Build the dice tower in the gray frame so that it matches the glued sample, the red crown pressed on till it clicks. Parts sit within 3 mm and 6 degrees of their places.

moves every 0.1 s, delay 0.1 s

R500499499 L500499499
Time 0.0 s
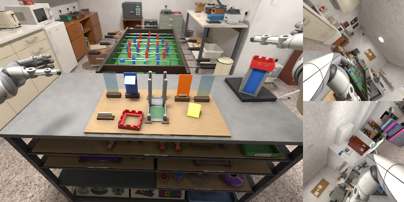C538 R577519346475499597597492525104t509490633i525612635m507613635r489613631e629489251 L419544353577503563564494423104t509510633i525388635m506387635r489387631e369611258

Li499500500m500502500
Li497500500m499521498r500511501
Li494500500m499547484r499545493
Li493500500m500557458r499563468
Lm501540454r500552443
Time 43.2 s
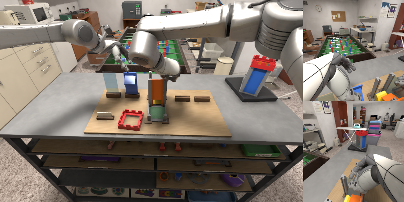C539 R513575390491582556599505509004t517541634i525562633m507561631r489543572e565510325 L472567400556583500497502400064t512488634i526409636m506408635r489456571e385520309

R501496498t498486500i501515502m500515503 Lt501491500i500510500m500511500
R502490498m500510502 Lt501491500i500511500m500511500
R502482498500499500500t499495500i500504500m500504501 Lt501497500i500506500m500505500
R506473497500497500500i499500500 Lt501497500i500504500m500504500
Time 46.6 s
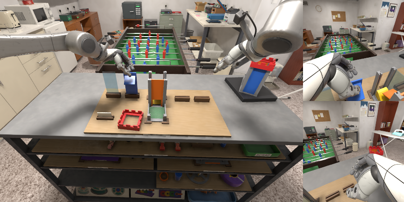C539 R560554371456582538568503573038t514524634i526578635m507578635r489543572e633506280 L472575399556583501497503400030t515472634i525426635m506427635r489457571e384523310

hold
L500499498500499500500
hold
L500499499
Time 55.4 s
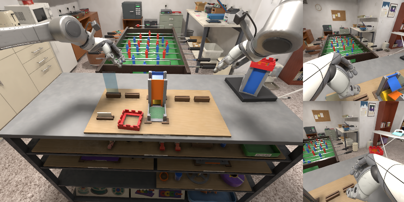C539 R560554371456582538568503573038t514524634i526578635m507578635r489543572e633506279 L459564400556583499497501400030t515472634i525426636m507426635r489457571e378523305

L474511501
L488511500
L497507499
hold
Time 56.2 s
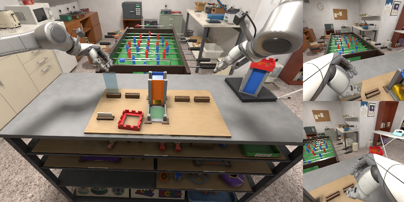C539 R560554371456582538568503573038t514524634i526578635m507578635r489543572e633506280 L447570401555583499498500400030t515472634i525426636m507426635r489457571e373528301

L500518499
L500513499
L501507498
hold
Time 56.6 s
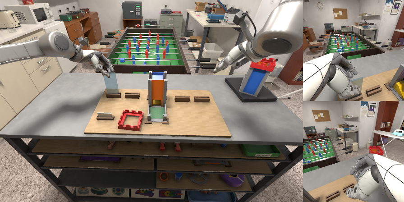C539 R560555371456582538568503573038t514524634i526578635m507578635r489543572e633506279 L447577401555583499498500400030t515472634i525426636m507426635r489457571e373531302

hold
hold
Lt501492500i500505500m500505500
Lt502489500i501509498m500508497
Lt502488499i500509498m500509497
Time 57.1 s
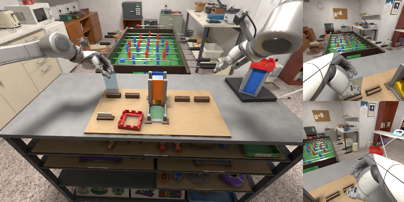C539 R560554371456582538568503573038t514524634i526578635m507578635r489543572e633506280 L447577401555583499498500400027t515470634i525428636m507427635r489457571e373531302

Lt502487498i499509498m500508497
Lt502487497i499507498m500507498
Li499507498m499507498
Lt502489497i499508497m499507498
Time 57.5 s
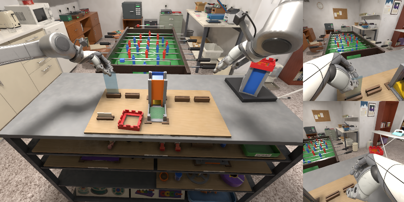C539 R560554371456582538568503573038t514524634i526578635m507578635r489543572e633506280 L447577401555583499498500400001t518456633i525438634m507438632r489457571e373531302

Lt503485495i499509496m499507497
Lt503483494i498509496m500508496
Lt504481492m500509495
Lt504479490
Lt505478490
L500498499
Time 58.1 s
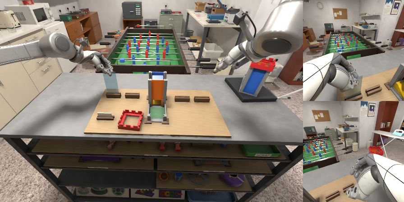C539 R560555371456582538568503573038t514524634i526578635m507578635r489543572e633506280 L447577401555583499498500400000t518454633i525439633m506440632r489457571e373531302

L500491499
L500482499500499500500
L501470497500495500500
L503462496501491500500e505470496
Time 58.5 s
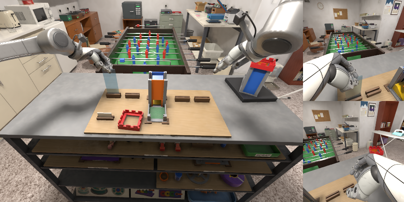C539 R560555371456582538568503573038t514524634i526578635m507578635r489543572e633506279 L447573401555583499499500400000t518454633i525439633m506439632r489457571e373530302

L508460495501487500500e509462496
L513463494500484500500e514459497
L516469494500482500500
L517473494500481501500
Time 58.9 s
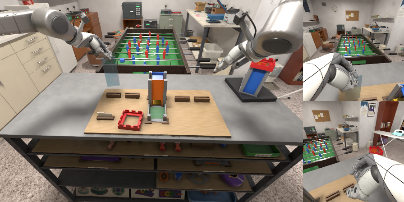C539 R560554371456582538568503573038t514524634i526578635m507578635r489543572e633506280 L451557400555583511519501402000t518454633i525439633m506440632r489457571e375514299

L518477494500481501500
L520479493500481501500
L521481492500481501500
L522482493500481501500
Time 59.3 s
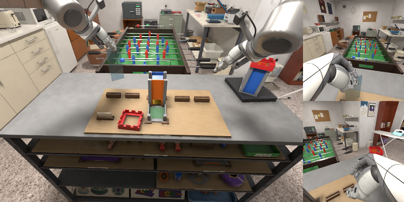C539 R560554371456582538568503573038t514524634i526578635m507578635r489543572e633506280 L458547399549583526546501411000t518454633i525439633m506440632r489457571e384498298

L522484493501481501500
L523486493500481501500
L523487492500481501500
L524488492500481501500e546481509
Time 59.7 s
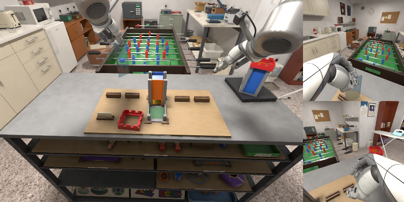C539 R560554371456582538568503573038t514524634i526578635m507578635r489543572e633506280 L467541397540583540569502427000t518454633i525439633m506440632r489457571e398488300

L525489492500481501500
L526490493500481501500
L526491493500481501500
L527493492500481500500
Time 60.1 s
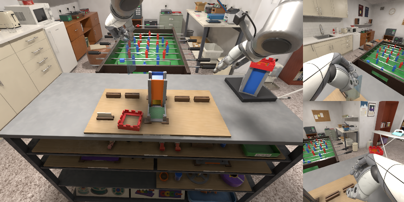C539 R560554371456582538568503573038t514524634i526578635m507578635r489543572e632506280 L477536395527582550586503449000t518454633i524439633m506440632r489457571e416480303

L528494492500481500500
L529495492500481500500
L530497493500482501500
L528499493500484501500
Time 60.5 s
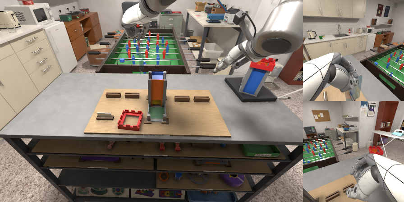C539 R560554371456582538568503573038t514524634i526578635m507578635r489543572e632506280 L488533392512582556597503476000t518454633i524439633m506440632r489457571e437479306

L519505494500488500500
L508509496501493500500
L501506498501497500500
hold
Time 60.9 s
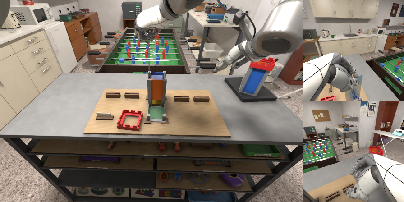C539 R559555371456582538568503573038t514524634i526578635m507578635r489543572e632506280 L495536391502582557600504491000t518454633i524439633m506440632r489457571e452482308

hold
hold
L498502498499501499500
L496504499498502498500
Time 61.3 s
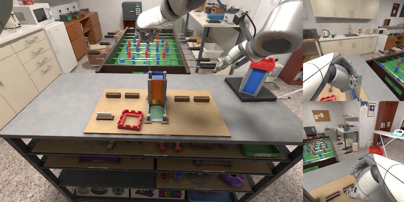C539 R560554371456582538568503573038t514524634i526578635m507578635r489543572e632506280 L496536391502582557600503491000t518454633i524439633m506440632r489457571e453483309

L496504499499502498500
L497503499
L499504498
L499504498
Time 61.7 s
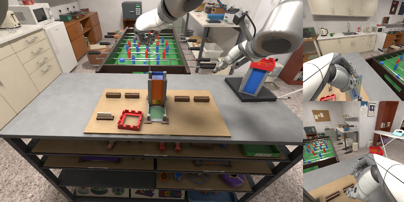C539 R560554371456582538568503573038t514524634i526578635m507578635r489543572e632506280 L495538391505583556599501489000t518454633i524439633m506440632r489457571e450483309

L499503499
hold
hold
hold
hold
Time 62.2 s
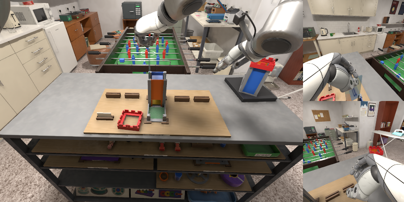C539 R560555371456582538568503573038t514524634i526578635m507578635r489543572e632506280 L495540391505583556599501489000t518454633i524439633m506440632r489457571e450484310

hold
hold
L498499498
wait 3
L499509499
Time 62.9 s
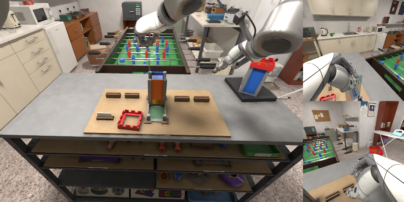C539 R560554371456582538568503573038t514524634i526578635m507578635r489543572e632506280 L495540391505583556599501489000t518454633i524439633m506440632r489457571e450483310

L499522499
L499535499
L498543499500499500500e506518511
L499547498
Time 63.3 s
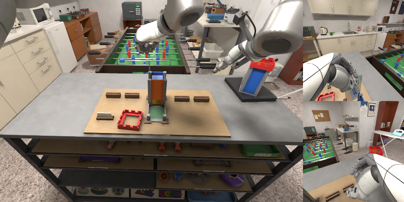C539 R560554371456582538568503573038t514524634i526578635m507578635r489543572e632506280 L495548391505583556599501489000t518454633i524439633m506440632r489457571e450487312

L499547498
L499541498
L498534498
L498523498
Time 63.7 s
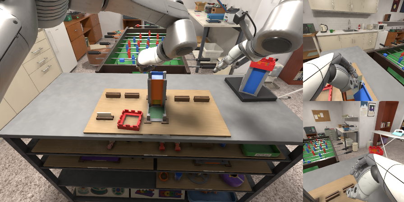C539 R560554371456582538568503573038t514524634i526578635m507578635r489543572e632506280 L495568391505583556599502490000t518454633i524439633m506440631r489457571e453495317

L498513499
L499506499
hold
L499499498
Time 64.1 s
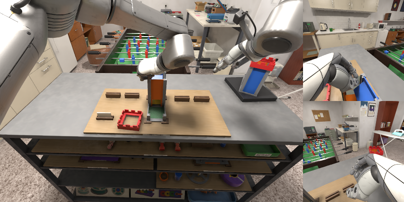C539 R560554371456582538568503573038t514524634i526578635m507578635r489543572e632506280 L495575391505583556599502490000t518454633i524439633m506440631r489457571e453498319

hold
Lt501496499i499507497m500507497
L499500499t500499500i500503499m500502499
Lt500499500i500499500m500499500
Lt500499499
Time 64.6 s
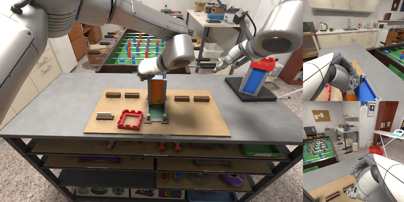C539 R560554371456582538568503573038t514524634i526578635m507578635r489543572e632506280 L495575391505583556599501490000t517456634i525439633m507441631r489457571e453498319

Lt500499499i500498500m500499500
Lt500500499m500499500
Lt500502499i500497500m500497500
Lt498510500i500492501m500490501
Lt497515501i501489502m500487503
